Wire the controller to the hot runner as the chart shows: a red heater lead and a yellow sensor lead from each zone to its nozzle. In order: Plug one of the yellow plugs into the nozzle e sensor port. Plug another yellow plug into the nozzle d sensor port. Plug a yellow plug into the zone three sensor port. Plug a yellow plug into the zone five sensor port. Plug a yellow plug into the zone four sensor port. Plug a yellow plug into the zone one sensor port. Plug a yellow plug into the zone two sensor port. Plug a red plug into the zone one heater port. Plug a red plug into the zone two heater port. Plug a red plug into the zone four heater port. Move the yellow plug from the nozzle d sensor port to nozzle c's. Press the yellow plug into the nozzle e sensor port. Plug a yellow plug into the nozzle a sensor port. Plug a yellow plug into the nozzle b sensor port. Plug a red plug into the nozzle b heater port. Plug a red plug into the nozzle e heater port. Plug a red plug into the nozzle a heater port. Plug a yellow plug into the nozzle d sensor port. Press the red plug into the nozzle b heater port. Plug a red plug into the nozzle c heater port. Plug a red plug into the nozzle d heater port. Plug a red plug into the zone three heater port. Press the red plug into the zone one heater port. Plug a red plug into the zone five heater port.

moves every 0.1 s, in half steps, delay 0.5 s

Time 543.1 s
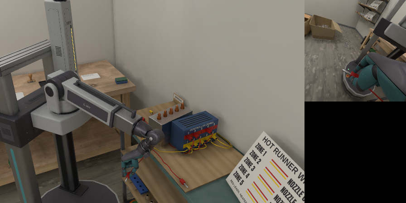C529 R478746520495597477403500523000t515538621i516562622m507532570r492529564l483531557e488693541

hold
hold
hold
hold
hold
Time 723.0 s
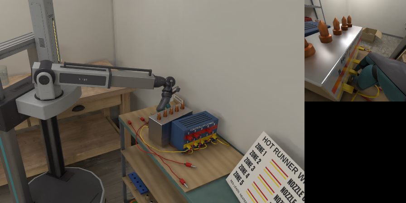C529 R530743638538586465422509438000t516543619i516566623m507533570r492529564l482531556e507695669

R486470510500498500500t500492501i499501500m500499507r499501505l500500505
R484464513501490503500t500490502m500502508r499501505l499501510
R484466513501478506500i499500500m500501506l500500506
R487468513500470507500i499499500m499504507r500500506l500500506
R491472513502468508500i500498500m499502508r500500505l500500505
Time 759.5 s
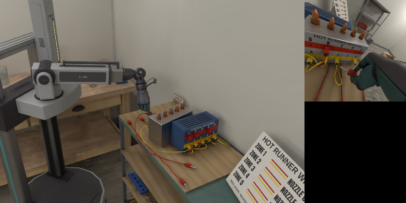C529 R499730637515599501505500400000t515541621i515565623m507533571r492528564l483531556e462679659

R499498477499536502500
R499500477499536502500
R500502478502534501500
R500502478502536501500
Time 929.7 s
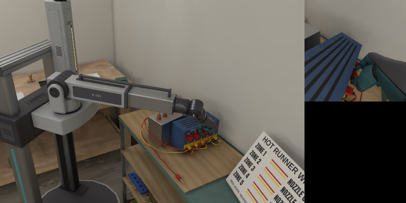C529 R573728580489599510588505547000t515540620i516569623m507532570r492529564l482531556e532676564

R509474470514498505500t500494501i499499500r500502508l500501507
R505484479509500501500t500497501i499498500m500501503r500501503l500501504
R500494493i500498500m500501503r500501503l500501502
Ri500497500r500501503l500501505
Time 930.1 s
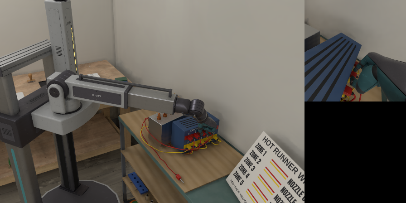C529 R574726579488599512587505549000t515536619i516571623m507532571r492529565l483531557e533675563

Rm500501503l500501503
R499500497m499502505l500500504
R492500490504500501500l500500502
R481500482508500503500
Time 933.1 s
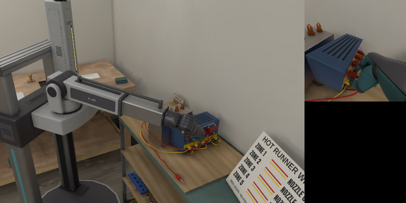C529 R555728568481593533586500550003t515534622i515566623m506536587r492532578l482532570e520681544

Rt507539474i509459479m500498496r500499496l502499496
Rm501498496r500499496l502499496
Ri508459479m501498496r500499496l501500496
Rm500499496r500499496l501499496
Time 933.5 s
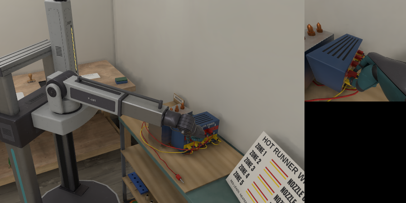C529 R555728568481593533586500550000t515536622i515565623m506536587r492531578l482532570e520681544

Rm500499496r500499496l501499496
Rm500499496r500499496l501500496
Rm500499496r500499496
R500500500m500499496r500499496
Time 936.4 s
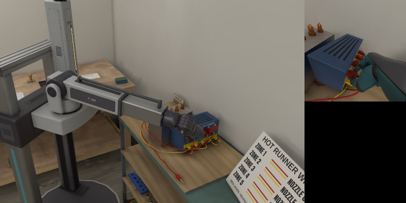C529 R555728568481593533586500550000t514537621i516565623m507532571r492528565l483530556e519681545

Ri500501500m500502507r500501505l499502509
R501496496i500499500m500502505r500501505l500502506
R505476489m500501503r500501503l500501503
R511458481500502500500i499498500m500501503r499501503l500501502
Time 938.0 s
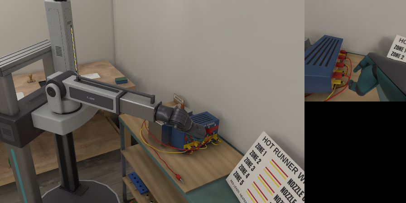C529 R557719556494593536599501513011t515527621i515569623m506536587r491531578l481532570e512673542

R493500481498536499500
R493500481500534500500
R492502483499534502500
R492504483499536502500
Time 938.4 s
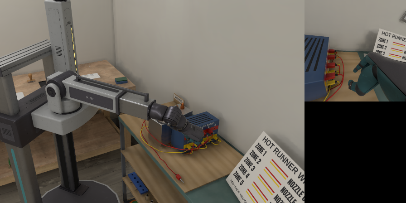C529 R556719551504594535599501486011t515527621i515569623m506536587r491531578l482532570e505672544

R494504484498536499500
R492504483498536499500
R492506483500536500500
R491506484499534502500
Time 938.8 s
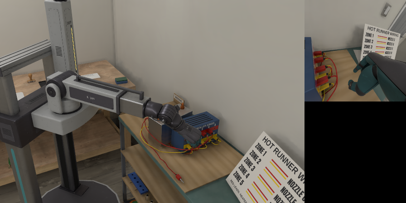C529 R555719547514594532592500460011t515527621i515569623m506536587r491531578l482532570e499672549

R491508484499534502500
R493508486500534500500
R497504491500520500500
hold
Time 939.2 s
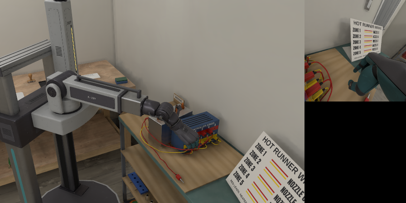C529 R553719543522594527577500436011t515527621i515569623m506536587r491531578l482532570e496673554

hold
hold
R496504492500516500500
R492508487500532500500
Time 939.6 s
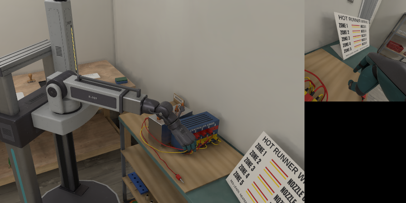C529 R552721540528594521561500421011t515527621i515569623m506536587r491531578l482532570e495674559

R490510486500536500500
R490510486499536502500
R489508488499536502500
R489508488500536500500
R489510488500536500500
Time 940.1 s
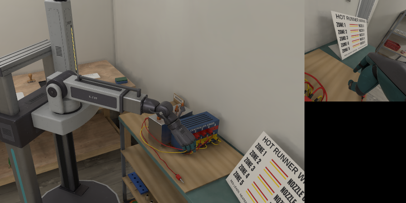C529 R551721539529594519555500416011t515527621i515569623m506536587r491531578l482532570e496674560

R490512486499536502500
R490514486499534502500
R489514488500536500500
R488514489502536501500
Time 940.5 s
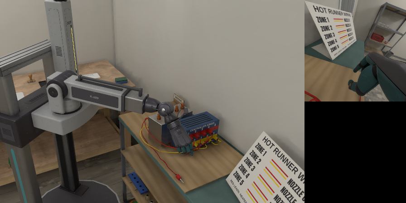C529 R549723536533594510530500405011t515527621i515569623m506536587r491531578l482532570e498676564

R486516488502536501500
R487518487499536502500
R489518488499536502500
R489520488500534500500
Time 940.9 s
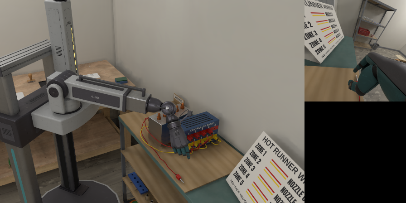C529 R547725533534594501503500400011t515527621i515569623m506536587r491531578l482532570e501678568

R489520488500534500500
R491520489502536501500
R492520490501536503500
R491522492501536503500
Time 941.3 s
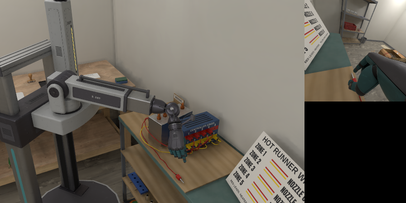C529 R544728531534594493479500402011t515527621i515569623m506536587r491531578l482532570e506681569

R491524492500534500500
R493526493500534500500
R494528494502536501500
R494532494502536501500
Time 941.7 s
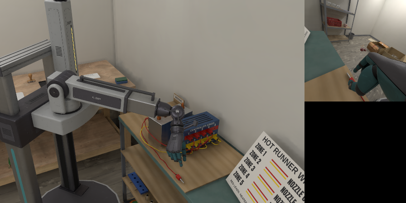C529 R541732528531594484454500411011t515527621i515569623m506536587r491531578l482532570e513684569

R494534494500534500500
R495528497500528500500
R497518498502518501500
R499508497502508501500
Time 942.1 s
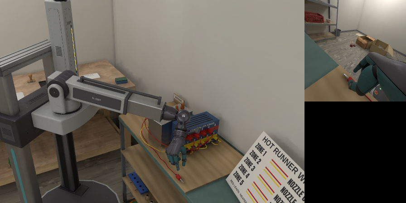C529 R539738526524594475429500429011t515527621i515569623m506536587r491531578l482532570e520689567

hold
hold
R500508500
R502514501500498500500
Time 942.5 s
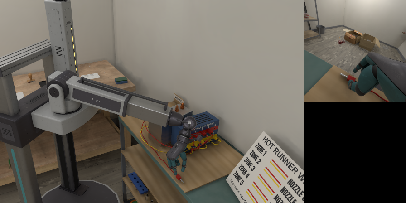C529 R537745525518594470414500449011t515527621i515569623m506536587r491531578l482532570e527695564

R503518499500496500500
R501518498500496500500
R500516500
R500514500
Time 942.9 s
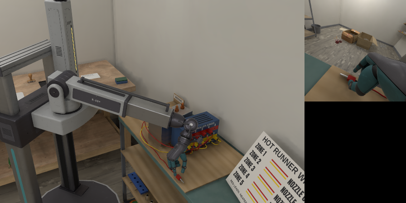C529 R537746525516594470412500452011t515527621i515569623m506536587r491531578l482532570e528696563

R501510498
hold
hold
hold
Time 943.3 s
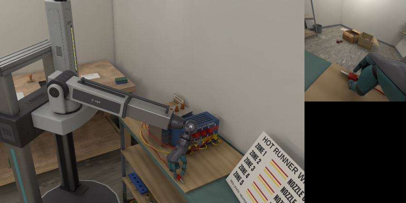C529 R537750526517594470413500451011t515527621i515569623m506536587r491531578l482532570e528699564

Rt500502501i500495500
Rt500504500i501494499
Rt500504500
Rt500505500
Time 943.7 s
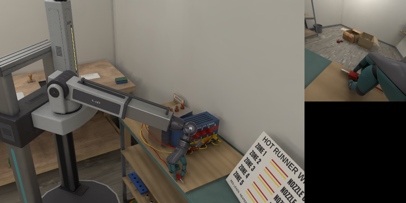C529 R537752526517594470413500450011t515527621i515569623m506536587r491531578l482532570e528701564

Ri500501500
Rt500504500i499502500
Rt500504500i499503501
Rt500504500
Rt500504500i500501500
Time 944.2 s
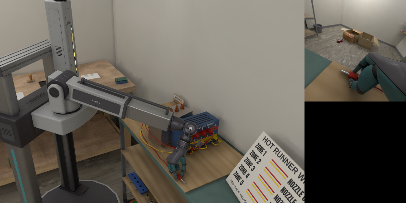C529 R537752526517594470413500450004t515530622i516563622m506536587r491531578l482532570e528701564

Rt500504500i501497500
Rt500499500
Rt501507497i501494499m500500499
Rt503524488i503477493m500499496r501499496l501500498
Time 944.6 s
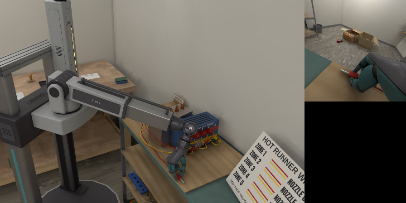C529 R538752526517594470413500450001t515535622i515565623m506536587r491531578l482532570e528701564

Rt506538476i507463483m500498496l502499496
Rt506539474i508459480m500498496r500499496
Rm500498496r500499496l502499496
Rm501498496r500499496l501499496
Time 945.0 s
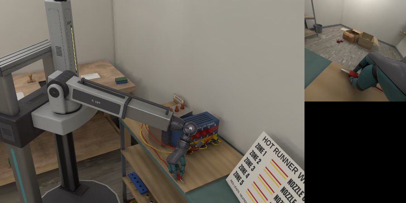C529 R537752526517594470413500450000t515536622i516565623m506536587r491531578l482532570e528701564

R500496500i508459479m501499496r500499496l501499496
R499480502t506537475m500499496r500499496l501499496
R499464504502498501500m500499496r500499496l501500497
R500448510502496501500m500499496r500499496
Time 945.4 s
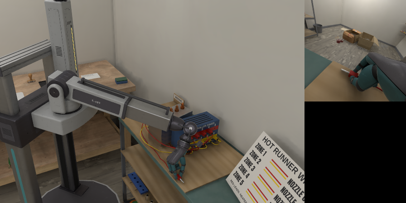C529 R537752526517594470413500450000t515539621i516563622m506535583r492530575l483531566e528701564

R498438513m500499496r500499496l500501498
R498432513500498500500m500499496r500500496
R497434512500496500500m500499496r500500496l500501499
R495434511500492500500t507536476m500499496l500501499
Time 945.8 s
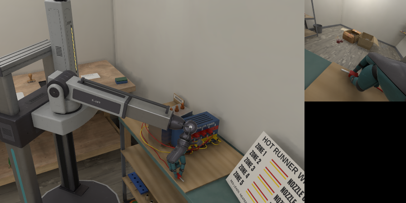C529 R537750526517594470413500450000t515540621i516564622m507534580r492529571l484530562e528699564

R493434510500492500500
R493434510500490500500m500500497r500501497
R493436510499488502500
R491436513499488502500
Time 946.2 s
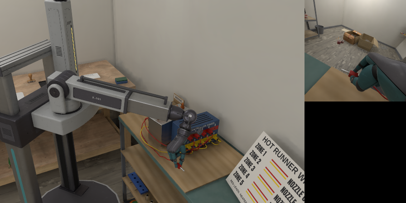C529 R537735529518594471415500448000t515540621i516564622m507533575r492528567l483530558e527688567

R490434515500488500500
R489436512500490500500
R489434512500490500500
R491436513500488500500
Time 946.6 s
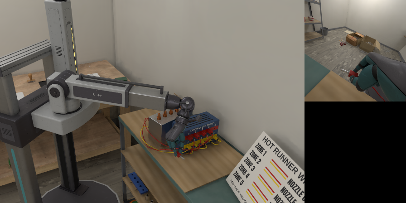C529 R536720532520594473419500442000t516540621i516564622m507532571r492529564l483531557e523675570

R490436515500488500500
R489436517500488500500
R489436517500486500500
R489436517500484500500
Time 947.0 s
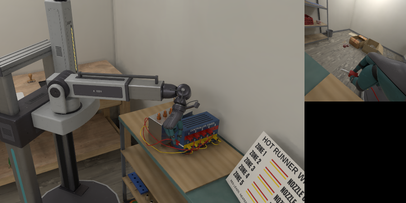C529 R533706536522594474424500435000t516540621i516564622m507532570r492529564l483531557e518663574

R490436518500482500500
R490438518500482500500
R490438518500480500500
R492438519500480500500
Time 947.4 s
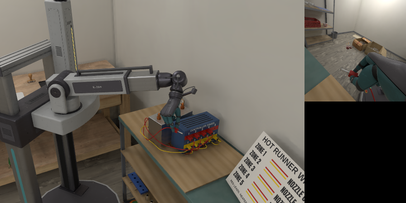C529 R531691540524594477431500428000t516540621i516564622m507532570r492529564l483531557e512651578

R491438520500482500500
R491436520500482500500
R493436522500482500500
R492438523500482500500
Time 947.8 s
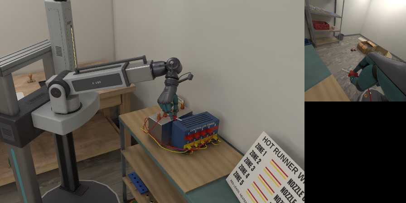C529 R529677545527594480441500419000t516540621i516564622m507532570r492529564l483531557e506639582

R492440523500482500500
R492440523500482500500
R494444523500482500500
R498460518500486500500
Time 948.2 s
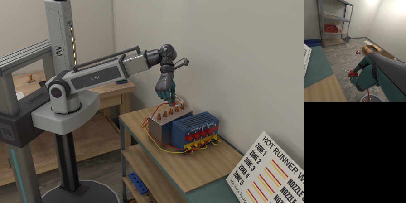C529 R527663550530594484453500411000t516540621i516564622m507532570r492529564l483531557e500627586

R498474511500490500500
R498488503
R501496498
hold
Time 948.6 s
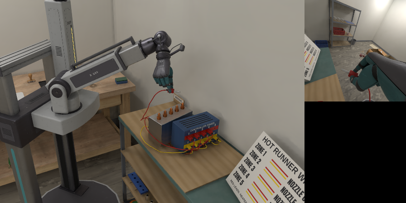C529 R525649556531594489466500406000t516540621i516564622m507532570r492529564l483531557e494616590

hold
hold
hold
hold
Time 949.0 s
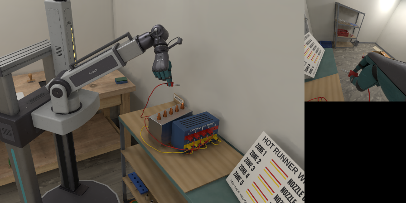C529 R524644559532594490472500404000t516540621i516564622m507532570r492529564l483531557e491611593

hold
hold
hold
Rt506536477
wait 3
R501498498
R504490508500492500500
R510478521500482500500
R515466535500472500500
R518458541502466501500
R520460542502464501500
R522464542501464498500
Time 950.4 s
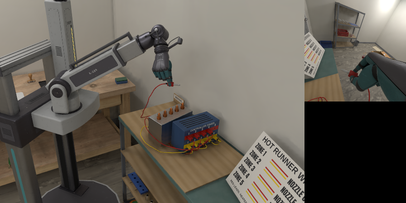C529 R524644559532594490472500404000t516540621i516564622m507532570r492529564l483531557e491610593

R524468540501464498500
R523470537500464500500
R525476534500464500500
R529482532501462498500
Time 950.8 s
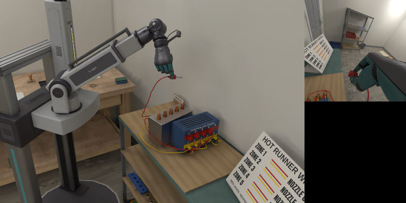C529 R527637566533594497491500400000t516540621i516564622m507532570r492529564l483531557e489605597

R531488529501464498500
R532494524501464498500
R536498522503464499500
R537502520503464499500
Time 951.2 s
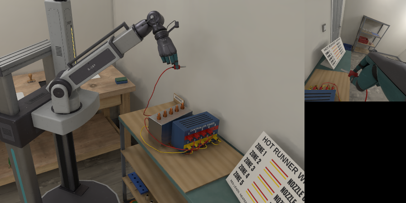C529 R532629576532594505518500402000t516540621i516564622m507532570r492529564l483531557e487598600

R537506520500464500500
R537510520500464500500
R540512520501464498500
R540514520503464499500t506535478i508458478
